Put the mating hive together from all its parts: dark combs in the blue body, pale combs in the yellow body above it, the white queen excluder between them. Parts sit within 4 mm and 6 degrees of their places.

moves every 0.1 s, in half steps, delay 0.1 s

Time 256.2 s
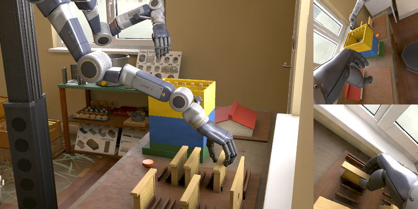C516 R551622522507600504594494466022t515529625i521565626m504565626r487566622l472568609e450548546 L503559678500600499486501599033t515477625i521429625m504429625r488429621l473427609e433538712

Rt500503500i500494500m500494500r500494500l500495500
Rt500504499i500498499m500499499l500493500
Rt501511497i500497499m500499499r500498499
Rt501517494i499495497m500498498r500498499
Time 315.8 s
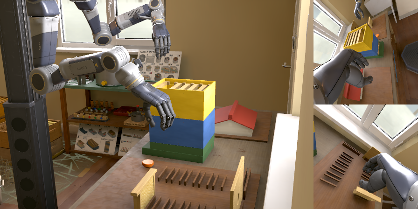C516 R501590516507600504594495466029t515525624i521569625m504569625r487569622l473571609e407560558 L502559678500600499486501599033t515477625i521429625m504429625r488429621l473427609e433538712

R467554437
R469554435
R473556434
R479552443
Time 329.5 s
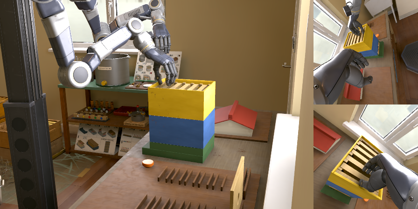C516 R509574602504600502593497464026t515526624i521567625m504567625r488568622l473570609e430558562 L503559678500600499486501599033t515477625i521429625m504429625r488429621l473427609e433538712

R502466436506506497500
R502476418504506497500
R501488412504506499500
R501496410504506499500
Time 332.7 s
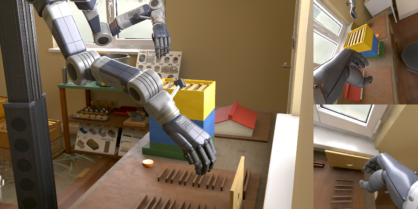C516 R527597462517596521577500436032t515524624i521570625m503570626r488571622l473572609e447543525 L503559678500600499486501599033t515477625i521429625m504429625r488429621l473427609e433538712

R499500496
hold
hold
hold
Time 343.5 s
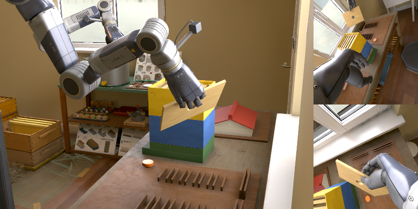C516 R527562502523553582550566444002t514536624i522553625m505553625r487551621l473550609e444552514 L453559661500600500452501588033t515477625i521429625m504429625r488429621l473427609e376538668

R483496528520514506500t505533484i497480490
R482494532520514508500
R482494534520514508500
R482494534520514506500
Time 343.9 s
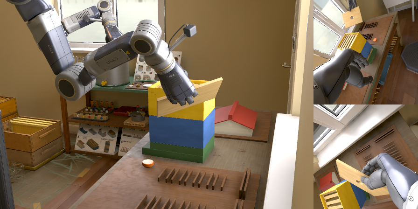C516 R524560511530540586539577450002t514536624i522554625m505553625r487551621l474550608e439555518 L453559661500600500452501588033t515477625i521429625m504429625r488429621l473427609e376538668

R482494534520514506500
R481496536520514506500
R481496538522516506500
R481496538522516508500
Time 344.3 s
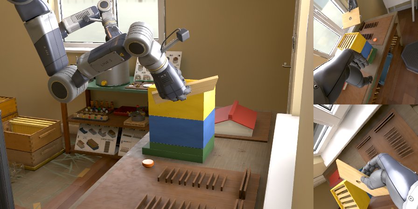C516 R520559519539529587529586458002t514536624i522554625m505552625r487551621l474550608e431557520 L453559661500600500452501588033t515477625i521429625m504429625r488429621l473427609e376538668

R481496538520514508500
R481498540520514506500
R482498542520514506500
R482500544520514506500
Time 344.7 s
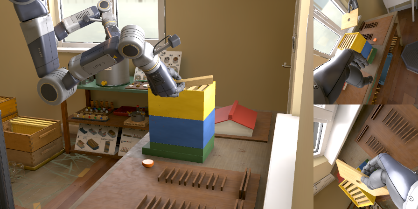C516 R517559527547520586521592467002t514536624i522554625m505552625r487551621l474550608e425559521 L453559661500600500452501588033t515477625i521429625m504429625r488429621l473427609e376538668

R482500544522514506500
R485500548522514506500
R487498549520514506500
R488500553515512505500
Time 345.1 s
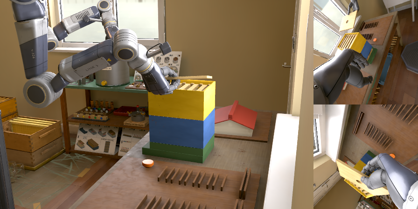C516 R515558539556509582512597481002t514536624i522554625m505552625r487551621l474550608e413560519 L453559661501600500452501588033t515477625i521429625m504429625r488429621l473427609e376538668

R489502559511508504500
R492504563509506502500
R492508563506504501500t506533484m500493496l499500500
R494512562506504501500
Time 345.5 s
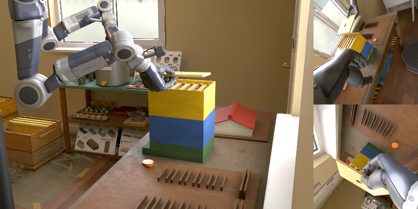C516 R513559553561505579509599487002t515536624i522554625m505552625r487551621l473550608e408560515 L453559661500600500452501588033t515477625i521429625m504429625r488429621l473427609e376538669

R498512562506504501500
R499510555504502501500
R497510547504502501500
R497506535
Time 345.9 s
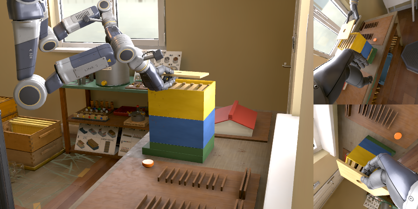C516 R513562565562503578508599490002t515536624i522554625m504552625r487550621l473550608e407560515 L453559661501600500452501588033t515477625i521429625m504429625r488429621l473427609e376538669

R496504523502502502500
R496500511 L497498496
hold
hold
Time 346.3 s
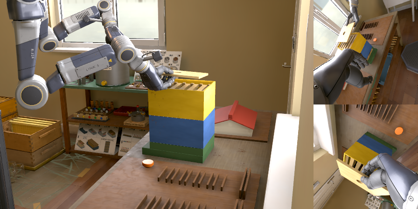C516 R513563570563503577507599491002t515536624i522554625m504552625r487550621l473550608e408560515 L453559661501600500452501588033t515477625i521429625m504429625r488429621l473427609e376538668

hold
hold
hold
R499498496
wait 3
R499504496
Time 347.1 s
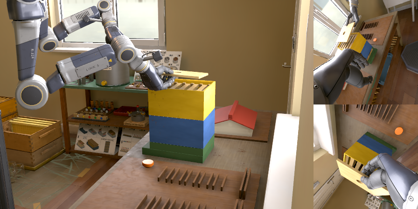C516 R513563570563503578507599491002t515536624i522554625m504552625r487550621l473550608e408560515 L453559661501600500452501588033t515477625i521429625m504429625r488429621l473427609e376538668

R499508496500500498500
R500512498499502496500
R500516500499504496500
R502520498
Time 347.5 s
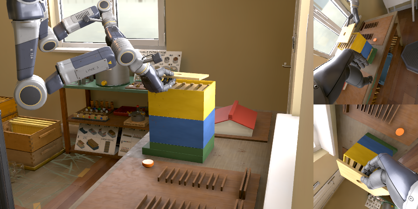C516 R514565570564502577509599490002t515536624i522554625m504552625r487550621l473550608e407560514 L453559661501600500452501588033t515477625i521429625m504429625r488429621l473427609e376538668

R501520496499502496500
R502516498
R500514500500502498500
R500510498502504498500
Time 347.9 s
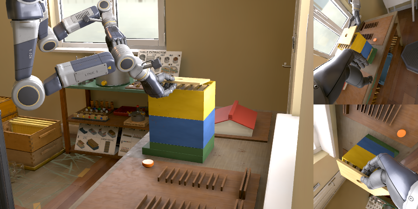C516 R514569570565502576510599489002t515536624i522554625m504552625r487550621l473550608e406560513 L453559661501600500452501588033t515477625i521429625m504429625r488429621l473427609e376538668

R498506498
R498502498
R499500496500500500500
R499500496
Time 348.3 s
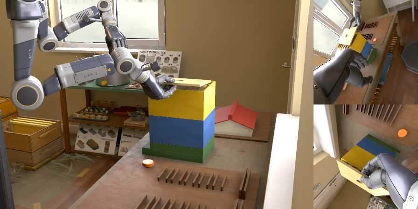C516 R514571570566501575511599489002t515536624i522554625m504552625r487550621l473550608e405560512 L453559661501600500452501588033t515477625i521429625m504429625r488429621l473427609e376538668

hold
hold
R496500499
R496504499500500498500
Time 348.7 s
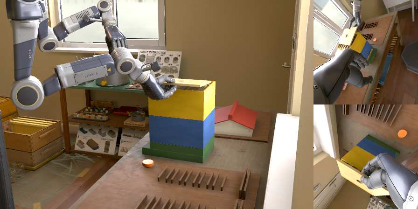C516 R514571570566501575511599489002t515536624i522554625m504552625r487550621l473550608e405560512 L453559661501600500452501588033t515477625i521429625m504429625r488429621l473427609e376538668

R498510498502500498500
R498514498
R498514498
R498510498502500500500
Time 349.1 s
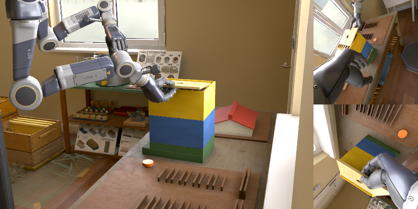C516 R514573570566501575511599489002t515536624i522554625m504552625r487550621l473550608e404560511 L453559661501600500452501588033t515477625i521429625m504429625r488429621l473427609e376538668

R498508498
R497504496502500498500
R497502496
R498500498
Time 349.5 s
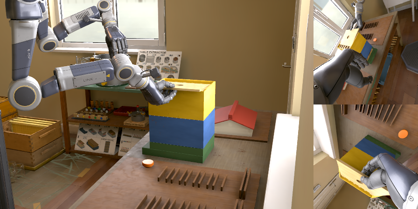C516 R514575570566499575512599490002t515536624i522554625m504552625r487550621l473550608e403560511 L453559661501600500452501588033t515477625i521429625m504429625r488429621l473427609e376538668

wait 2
Rt503518494i498489496m500497499r501498499
R497498496t499500500i500499500m500499500r500499500
R497498494t500499500i500501500m500502500r500502500l500502500
Rt500498500i501503500m500503500r500503500l500503500
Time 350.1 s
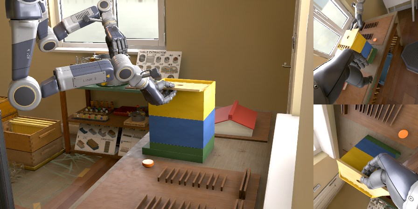C516 R514575570566499575512599490005t515534624i521554626m504553625r488550621l473550608e403560511 L453559661501600500452501588033t515477625i521429625m504429625r488429621l473427609e376538668

Rt500498499i500504499m500504499r500504500l500505500
Rt500493500i500509500m500510500r500507499l498510500
Rt500486500i500515499m500512499r500519500l499517501
Ri500516500m500516500r500516500l500519501
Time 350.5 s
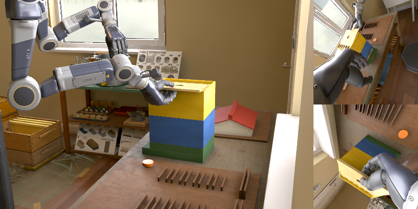C516 R514575570566499575512599490022t515527624i522564625m504563625r487560621l471561609e403560511 L453559661501600500452501588033t515477625i521429625m504429625r488429621l473427609e376538668

Rr500511501l500514501
Ri499504501m500507501r500507500l501509500
hold
Rr500504500
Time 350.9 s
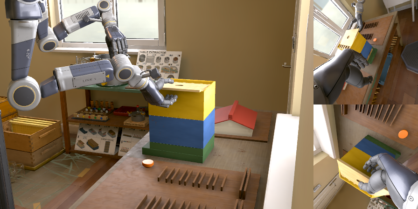C516 R514575570566499575512599490040t515519624i521575625m504574625r487572621l472576610e403560511 L453559661501600500452501588033t515477625i521429625m504429625r488429621l473427609e376538668

hold
R499500496
R498498492498500500500
R496496489494500503500
R493494483491500504500
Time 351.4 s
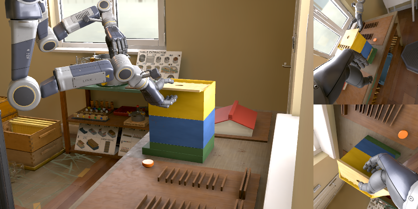C516 R514575569566500575512599489041t515519624i521574626m504574625r487575621l473577609e403560511 L453559661501600500452501588033t515477625i521429625m504429625r488429621l473427609e376538668

R493492475485500507500
R493494473481500508500
R494494479481500508500
R495496485481500508500
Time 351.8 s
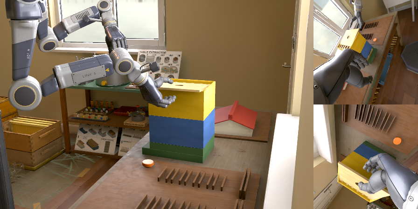C516 R513575565566511574507597479040t515519624i521574626m504574625r487575621l473577609e404560511 L453559661501600500452501588033t515477625i521429625m504429625r488429621l473427609e376538668

R495500487479500508500
R496504489479500508500
R496506489481500508500
R496510491483500507500
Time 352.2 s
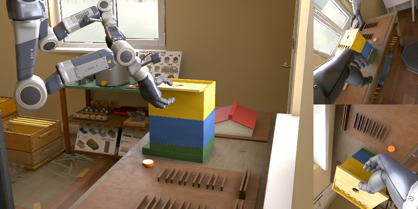C516 R512576561565528571501593462040t515519624i521574626m504574625r487575621l473577609e408560515 L453559661501600500452501588033t515477625i521429625m504429625r488429621l473427609e376538668

R499512494485500507500
R499510496487500505500
R499506496491500504500
R497504496494500503500
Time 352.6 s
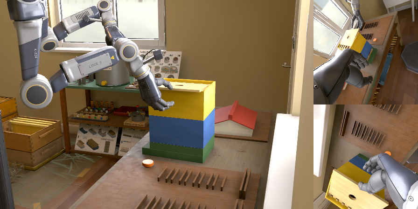C516 R512578561563538568497588453040t515519624i521574626m504574625r487575621l473577609e410560517 L453559661501600500452501588033t515477625i521429625m504429625r488429621l473427609e376538668

hold
hold
hold
R502500502
R505500505
